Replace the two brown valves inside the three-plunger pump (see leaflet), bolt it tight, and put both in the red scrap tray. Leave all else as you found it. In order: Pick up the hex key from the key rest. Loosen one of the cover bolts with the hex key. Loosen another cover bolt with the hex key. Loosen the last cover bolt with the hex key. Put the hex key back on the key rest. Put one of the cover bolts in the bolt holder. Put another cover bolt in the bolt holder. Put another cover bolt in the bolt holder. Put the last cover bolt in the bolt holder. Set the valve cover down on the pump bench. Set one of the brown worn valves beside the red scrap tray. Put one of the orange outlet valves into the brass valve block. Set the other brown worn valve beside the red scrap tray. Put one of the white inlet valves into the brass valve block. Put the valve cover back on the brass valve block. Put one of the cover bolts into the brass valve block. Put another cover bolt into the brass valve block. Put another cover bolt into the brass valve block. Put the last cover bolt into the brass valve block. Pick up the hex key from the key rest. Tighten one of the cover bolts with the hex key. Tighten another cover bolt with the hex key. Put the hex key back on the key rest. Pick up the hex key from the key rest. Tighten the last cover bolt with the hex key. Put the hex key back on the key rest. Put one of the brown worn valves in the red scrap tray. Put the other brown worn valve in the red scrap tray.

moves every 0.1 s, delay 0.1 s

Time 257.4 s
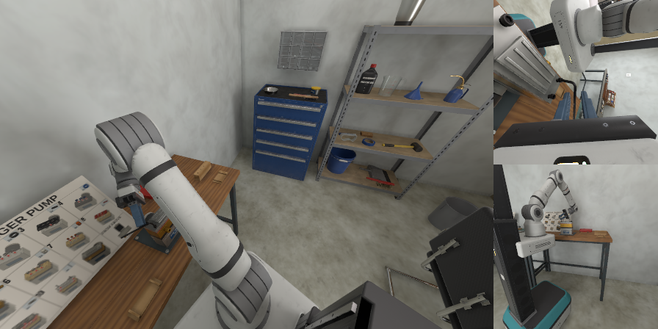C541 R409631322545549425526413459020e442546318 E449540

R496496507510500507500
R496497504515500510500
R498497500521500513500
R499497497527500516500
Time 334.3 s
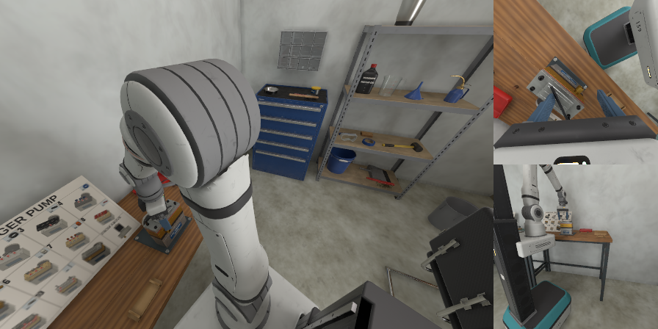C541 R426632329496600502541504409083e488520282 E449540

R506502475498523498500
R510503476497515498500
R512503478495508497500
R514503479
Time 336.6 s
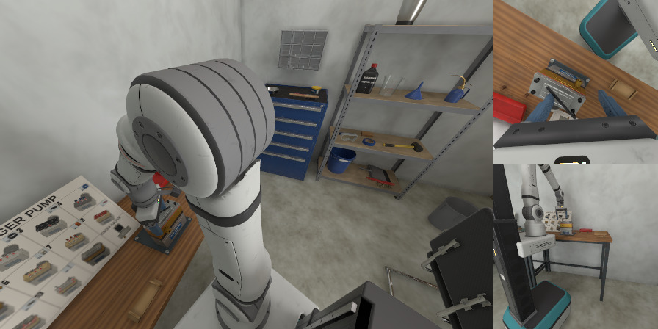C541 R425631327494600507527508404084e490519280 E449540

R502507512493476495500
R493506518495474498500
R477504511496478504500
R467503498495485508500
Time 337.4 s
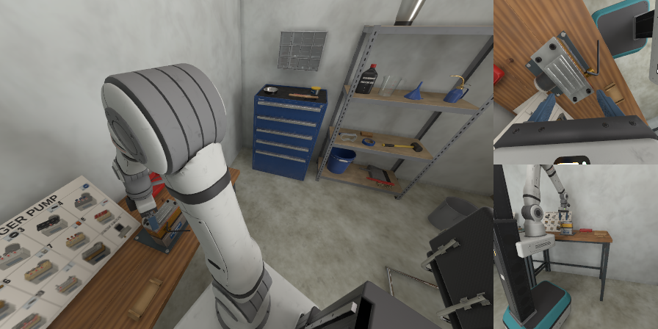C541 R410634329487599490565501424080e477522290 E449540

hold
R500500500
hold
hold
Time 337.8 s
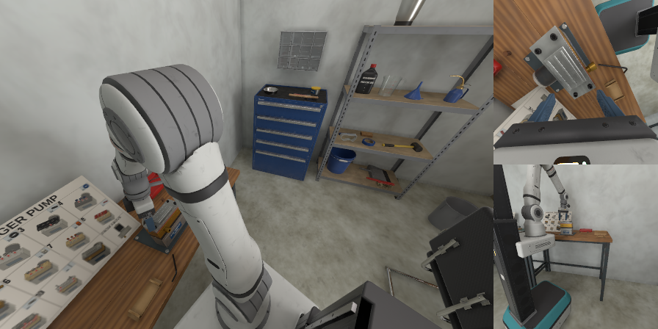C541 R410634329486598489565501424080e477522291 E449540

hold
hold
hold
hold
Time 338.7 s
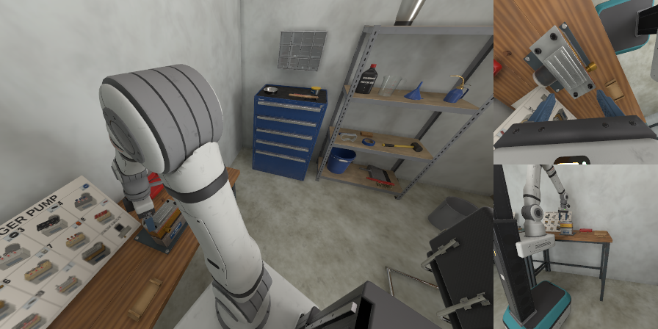C541 R410634329486598489565501424080e477522291 E449540

E546509
E574515
E602521
E628527
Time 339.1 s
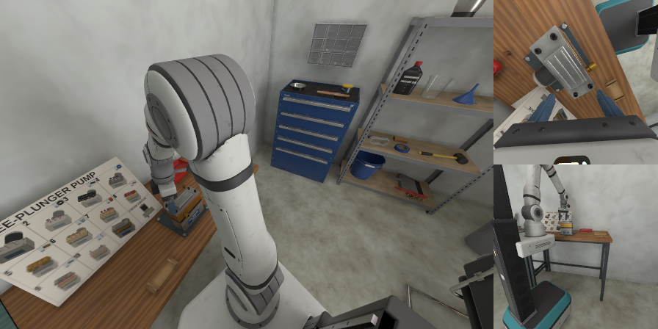C544 R437633348483598493545501411080e493521294 E463543

E649531
E666534
E678537
E684538
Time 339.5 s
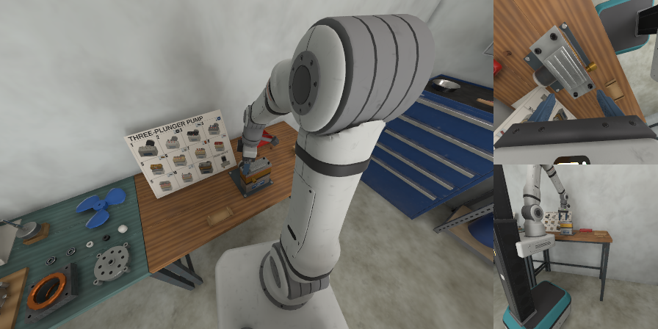C551 R522630362483598504483501401080e535518286 E500551

E684538
E678537
E667534
E650531
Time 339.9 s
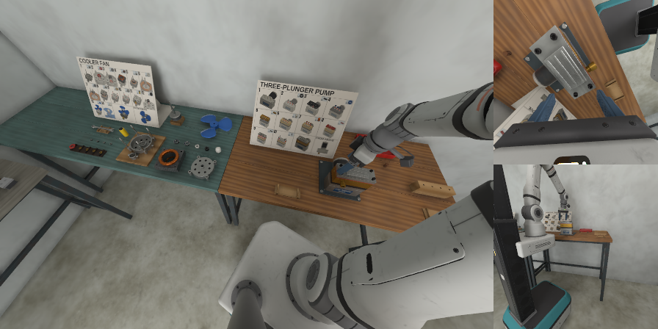C560 R606627313490598515421501439080e564514248 E543559

E629526
E603521
E574515
E544509
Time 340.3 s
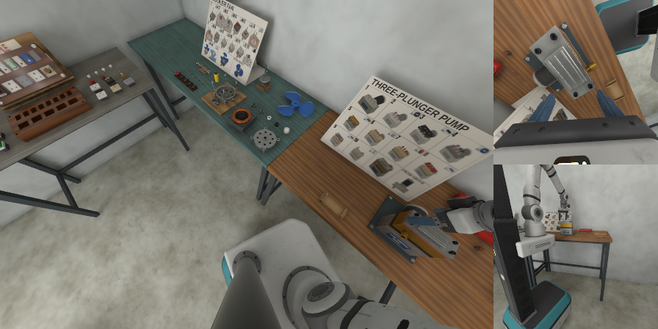C566 R633625256498598518402501482080e566513218 E570565

hold
hold
hold
hold
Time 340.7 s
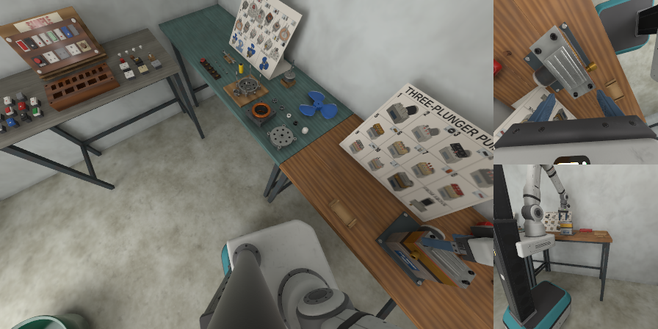C567 R634625246499598518401501490080e564512213 E574566

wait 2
R501488500
R501477499499498500500
R498473497498493499500
R494478495498487498500
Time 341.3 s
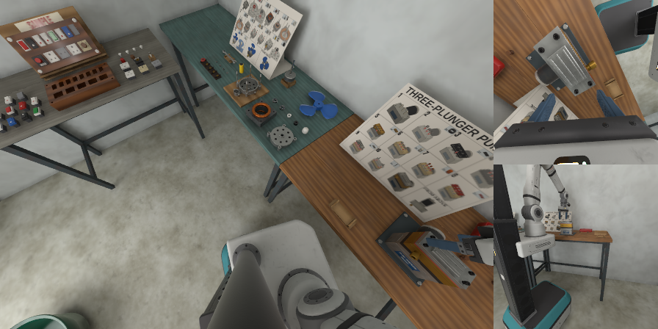C567 R634618246499599517401502486080e560511212 E574566

R492484492497483499500
R492488490497480499500
R491491489496476498500
R489493488496472497500
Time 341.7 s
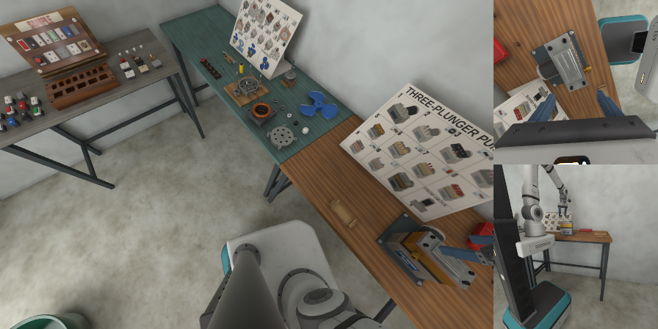C567 R631613243498599513407503464080e555510210 E574566

R487492486495467497500
R486490484494463497500
R486489482495461497500
R485490482496460498500
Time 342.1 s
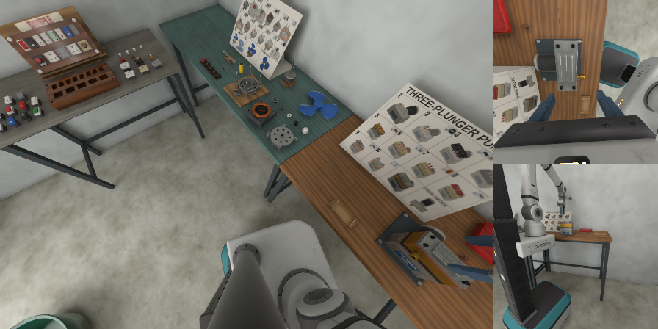C567 R626609238498600505434503425080e547510207 E574566

R485492482498460499500
R485493483499459499500
R485495484500460500500
R484496485499461500500
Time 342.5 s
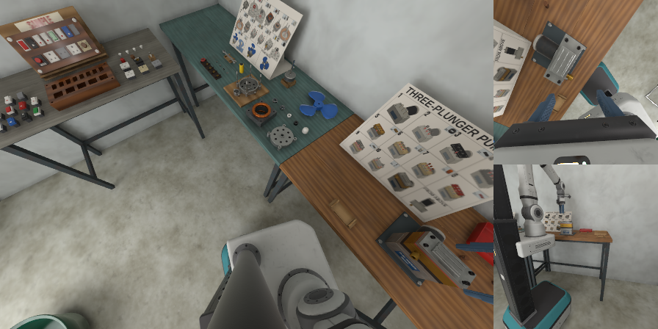C567 R620606231499600502485502401080e538510204 E574566

R487497488499467500500
R489497491500475500500
R494498495500486500500
hold
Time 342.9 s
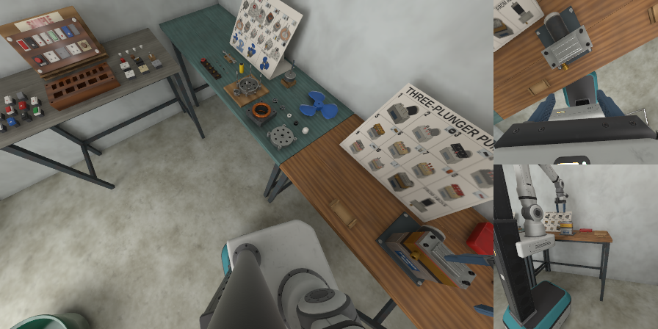C567 R614605227498600501526502404080e532510202 E574566

hold
R514506501500500501460
R529513501500500501460
R545522503500500500460
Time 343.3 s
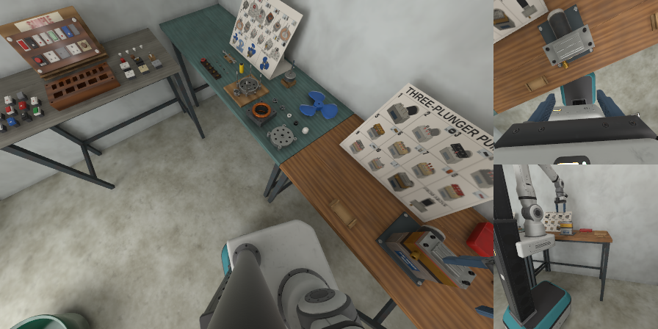C567 R618606227498600501529501404074e540510204 E574566

R553526505500500500461
R558529507
R561531508
R561532506
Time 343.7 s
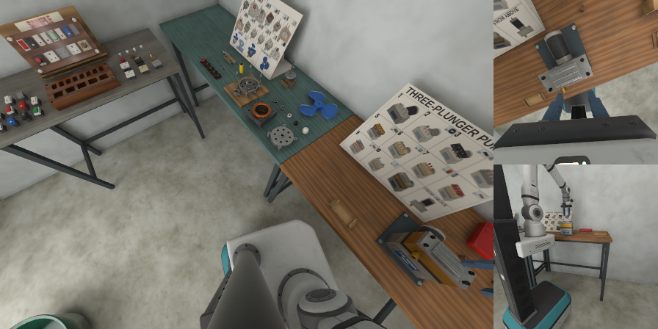C567 R639617229497600501529502404038e565512211 E574566

R561533504
R560535503
R558537505
R556537505
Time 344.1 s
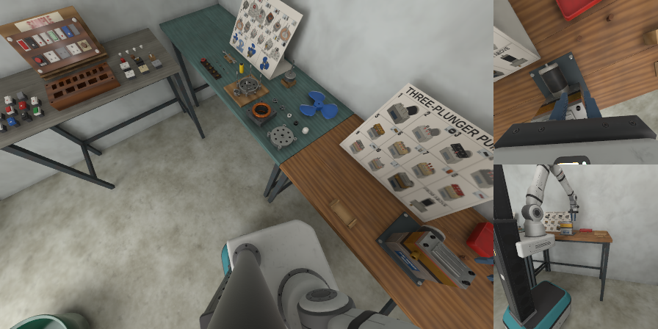C567 R663630231497600501529502404030e591523215 E574566

R555538505
R550539503
R540539503
R524532502
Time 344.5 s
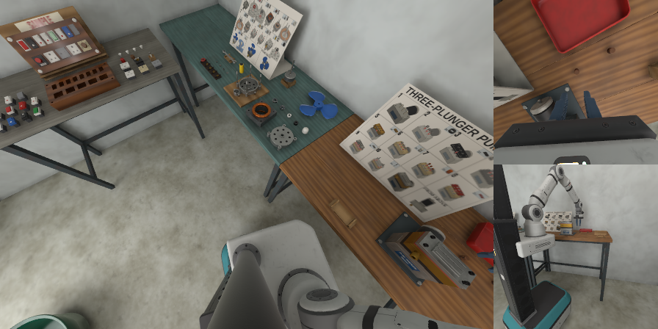C567 R683646233497600501529502404030e611538218 E574566

R511523501
R503512500
hold
hold
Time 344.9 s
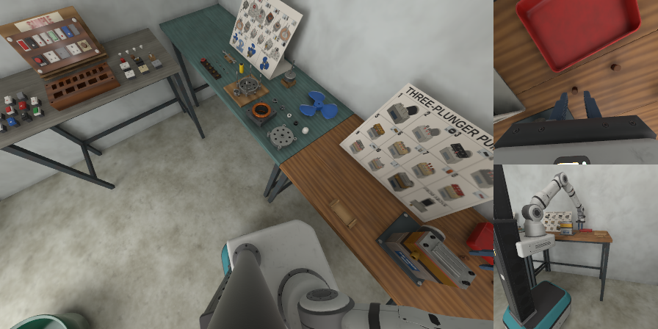C567 R688654233497600501529502404030e615542219 E574566

hold
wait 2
R499506500
R498512500
R498514501
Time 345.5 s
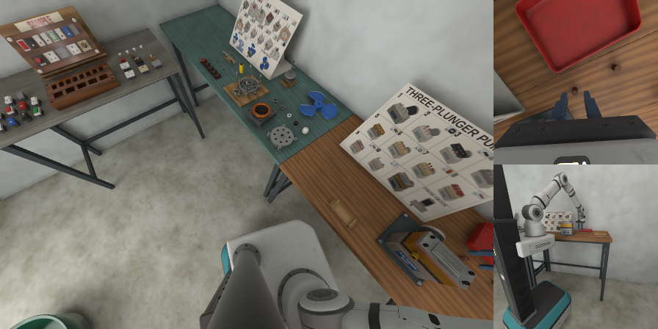C567 R688656233498600501529501404030e616543219 E574566

R499510501
R500506501
R500505500
R500503500
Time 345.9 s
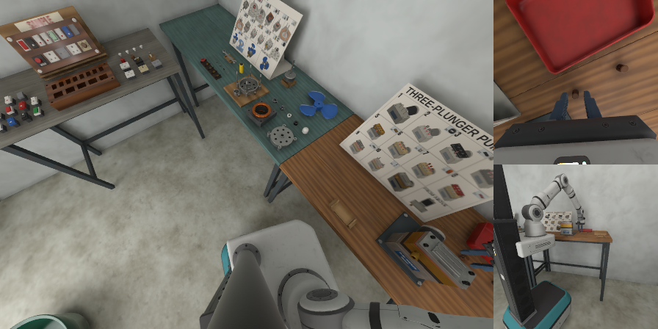C567 R687660233498600501528501404030e617545219 E574566

hold
R500500500
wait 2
R500500500500500500470
hold
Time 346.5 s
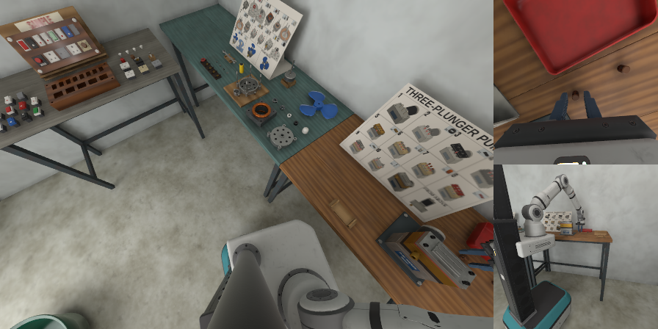C567 R688660234498600501529501404030e617545219 E574566

hold
hold
hold
hold
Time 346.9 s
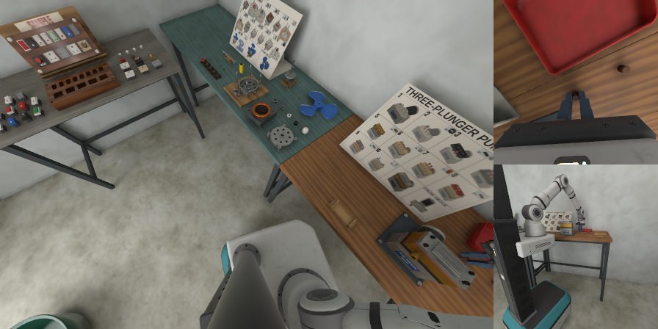C567 R688660233498600501529501404013e617545219 E574566

R499494500
R498484500
R497475501
R496471501
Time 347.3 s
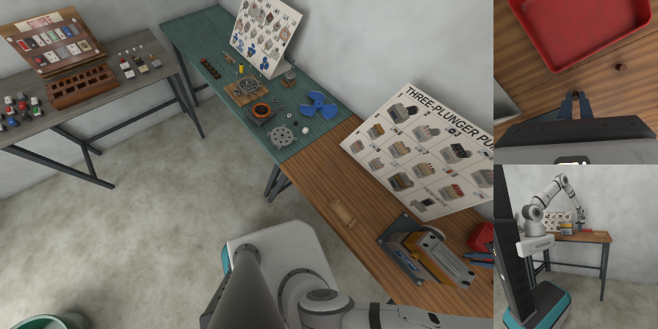C567 R687655234498600501528501404012e615542219 E574566

R490466500
R481459498
R470454495
R462453491
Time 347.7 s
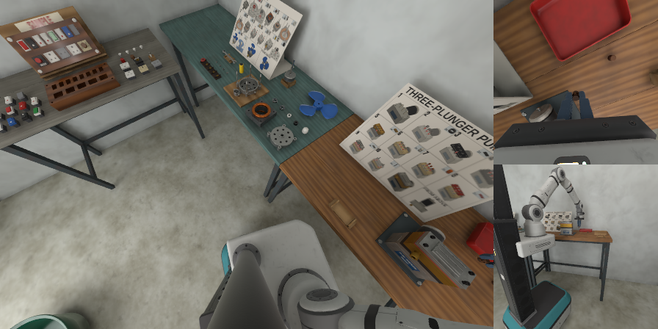C567 R680640233498600501529501404012e604532217 E574566

R456455490
R452457492
R449460494
R448463495
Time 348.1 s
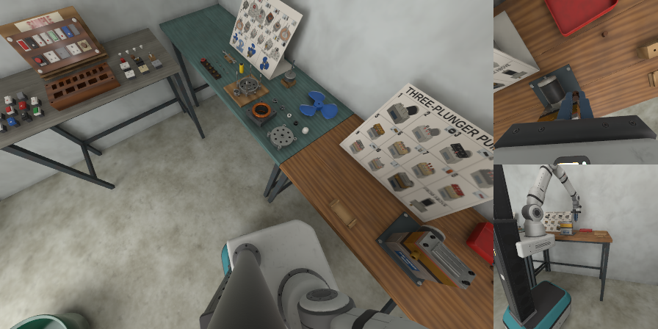C567 R662622230498600501528501404012e583518213 E574566

R446467495
R443471497
R445480497
R450492496
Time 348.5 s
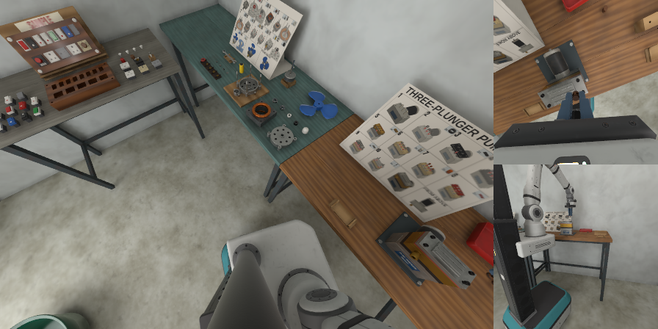C567 R640611228498600501529501404012e559511209 E574566

R464504496
R482513497
R495513499
R500508500
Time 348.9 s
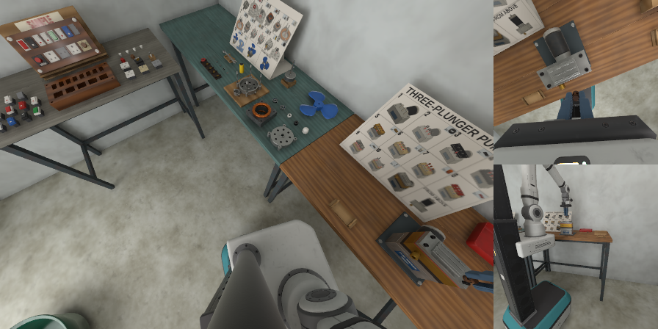C567 R630614227498600501528501404012e552510208 E574566

hold
hold
hold
hold
B496500500
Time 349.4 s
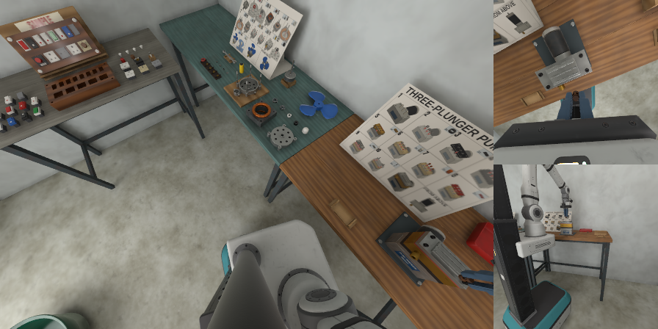C567 R630615227498600501529501404012e553510208 E574566

B489500500
B480500500
R499499499 B472500500
B465500500
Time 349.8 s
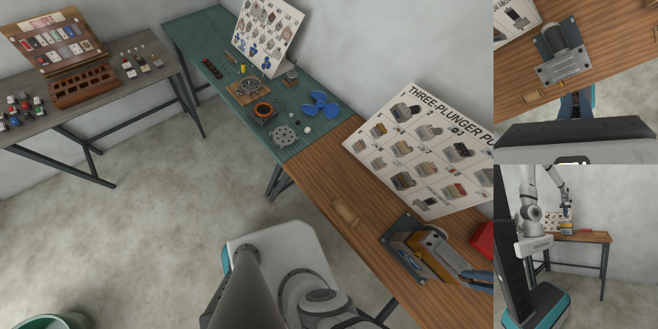C567 R630615227497600501529501404012e552510208 E574566

B458500500
B451500500
B446500500
B443500500
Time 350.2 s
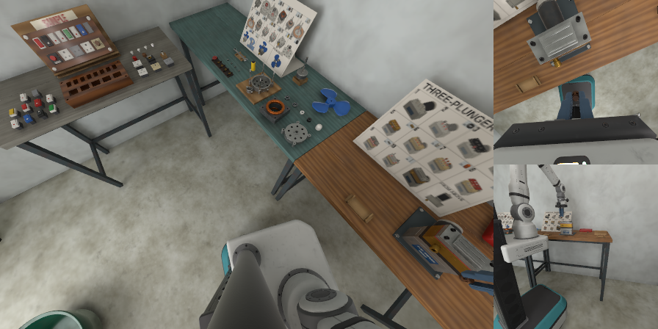C567 R630615227497600501529501404012e550510207 E574566

B440500500
B439500500
B439500500
B441500500
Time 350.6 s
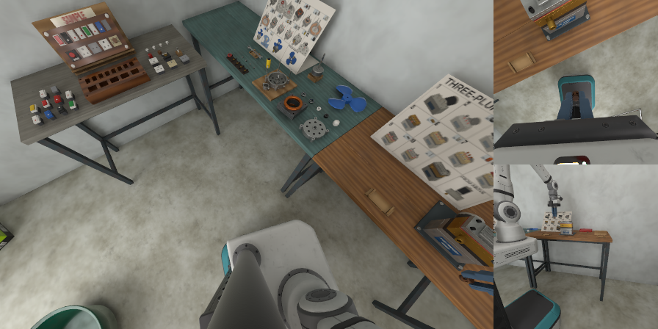C567 R630614227498600501528501404012e550510207 E574566

B444500500
B448500499
B453500499
B460500499
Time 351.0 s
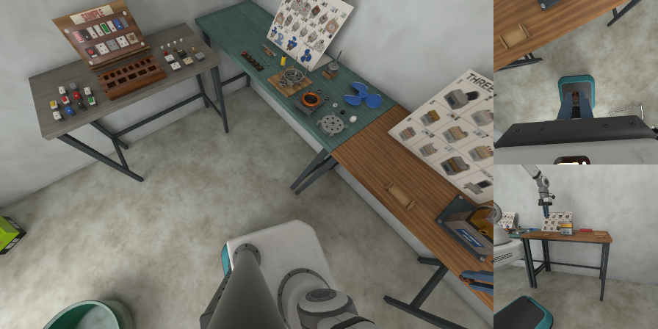C567 R630615227498600501528501404012e551510207 E574566

B467500499
B475500499
B483500499
hold
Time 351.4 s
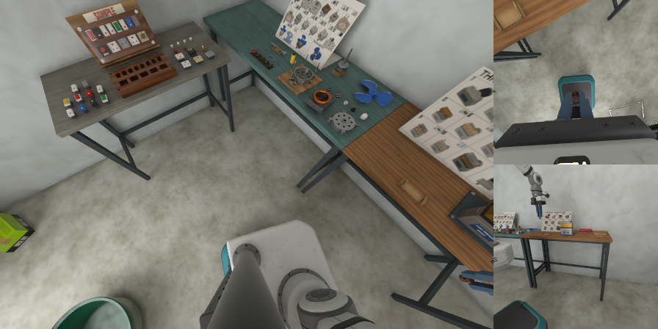C567 R630614227498600501528501404012e553510208 E574566

hold
hold
hold
hold
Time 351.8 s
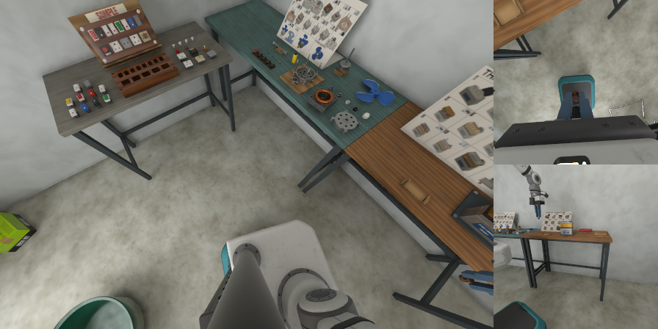C567 R630615227497600501529501404012e553510208 E574566

hold
R500513502 B500500500
R500528504
R502547505
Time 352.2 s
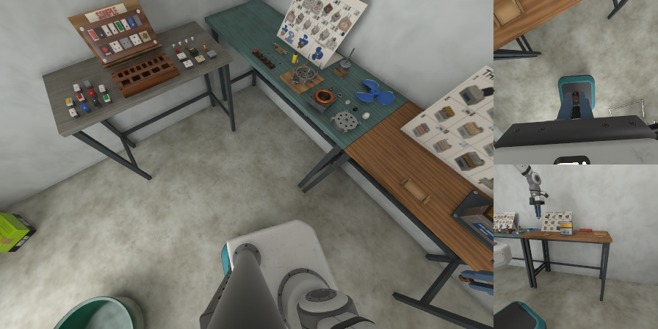C567 R630618227497600501528501404012e556511209 E574566

R503558505
R502566505
R501568506
R500571504
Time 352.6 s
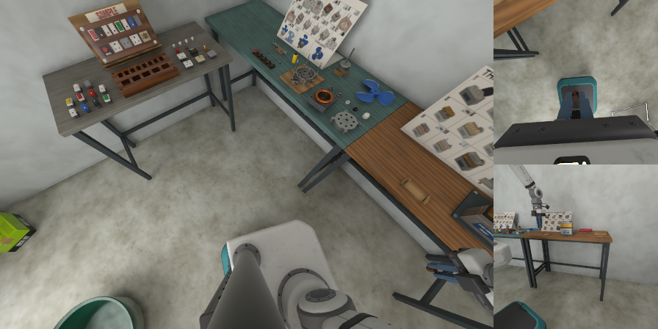C567 R631645229497600501528501404012e575516214 E574566

R497573502
R493572499
R490570498
R489569497
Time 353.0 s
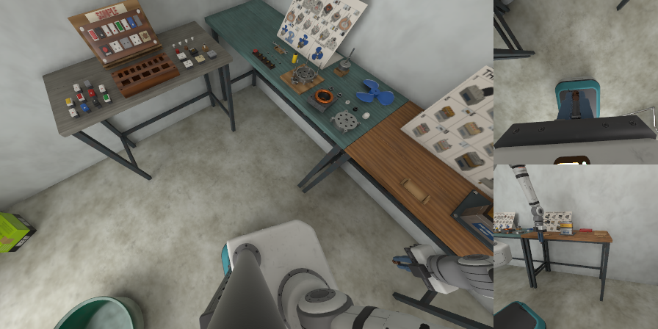C567 R629670230497600501528501404012e600529221 E574566

R488568497
R487567498
R486566499
R487567499
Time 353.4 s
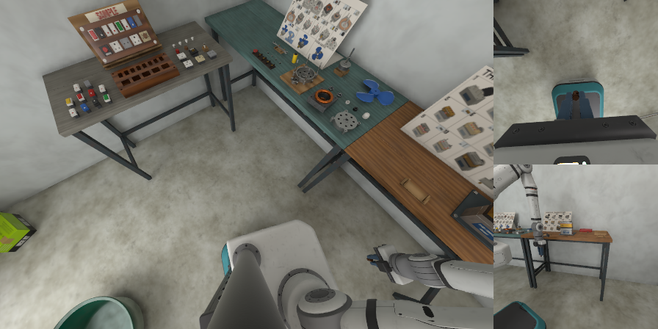C567 R624698229497600500528501404012e621552227 E574566

R488567499
R486566498
R482562497
R476556494
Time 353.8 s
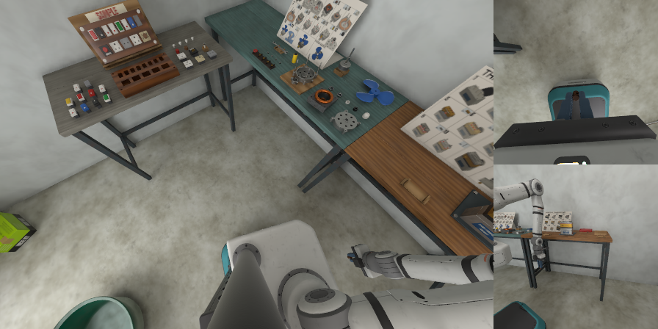C567 R619725228497600501528501404012e634580231 E574566

R471551492
R466548490
R464546490
R461543488
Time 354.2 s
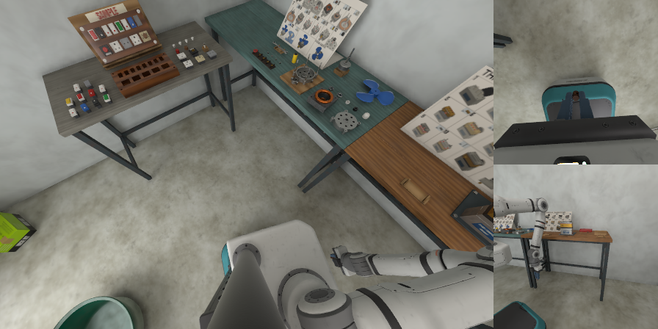C567 R607746225497600501529501404012e639606233 E574566

R461542487
R459541487
R459540488
R462538490
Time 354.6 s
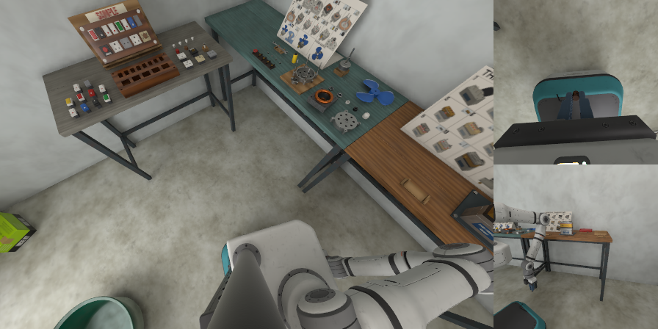C567 R591763220497600501529502404012e637630231 E574566

R467535492
R473531494
R478529495
R482526496
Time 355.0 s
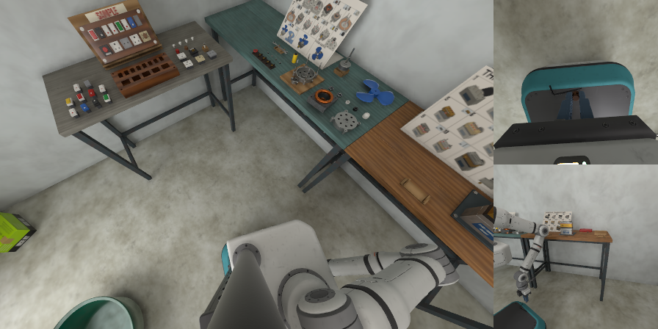C567 R578777216498600501528501404012e631648230 E574566

R483524497
R485521497
R488519497
R493512497
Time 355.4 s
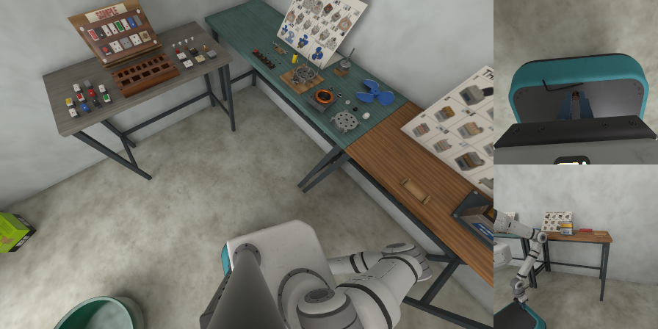C567 R571788215498600501529501404012e627658230 E574566

hold
hold
hold
R498505506
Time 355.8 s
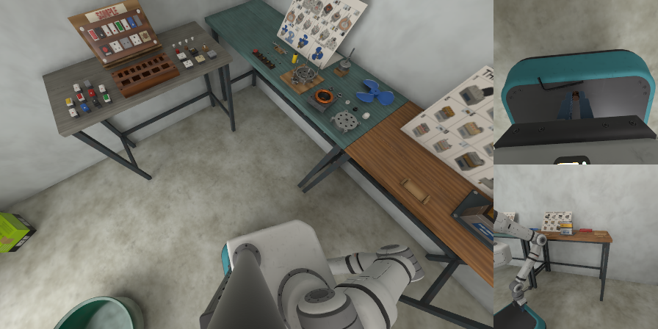C567 R571789214498600501528501404012e626660229 E574566

R496511511
R496513509
R499510504
R501507500
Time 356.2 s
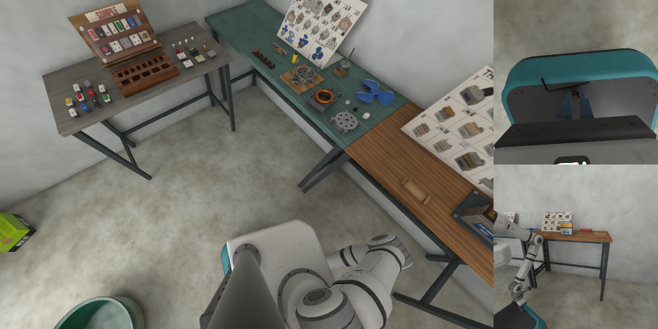C567 R569793217498600501529501404012e621662238 E574566

R501506500
R503507501
R505507501
R507507502
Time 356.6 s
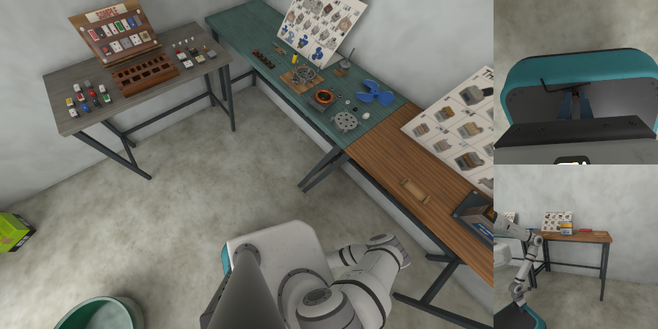C567 R570793217497600501529501404012e622662237 E574566

R510507502
R512507503
R515507505
R515506506
